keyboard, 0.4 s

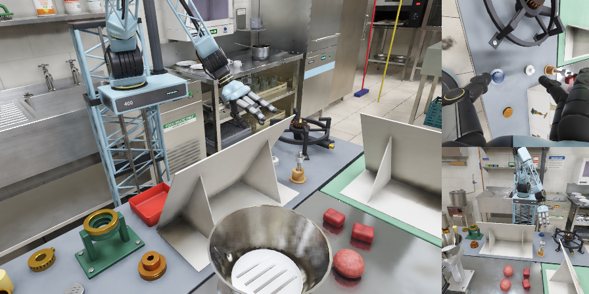R 97 459 1040, 48 85 -23, 48 -47 -74, 99, tips 0 -62 176, 30 123 158, 0 60 178, -30 124 157. Camera 587, -2 48 88, 100 5 0

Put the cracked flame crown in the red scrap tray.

> z50 thumb 0 -26 1 index 0 -29 19 middle 0 27 0 ring 0 -31 20
